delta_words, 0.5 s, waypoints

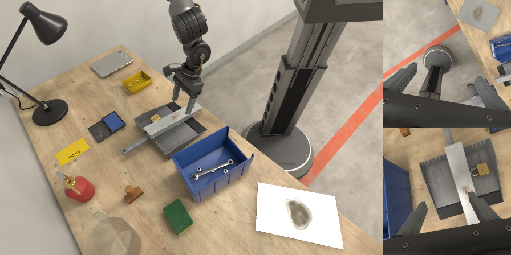R -82 568 527, -33 92 -24, -58 0 81, 80. L 463 227 383, 0 100 0, -100 0 7, 110. Camera 735, -6 81 59, 100 8 0

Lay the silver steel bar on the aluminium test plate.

R left 29 down 67 away 48 tipnear 2 ccw 5 tipleft 2 L right 0 tipaway 0
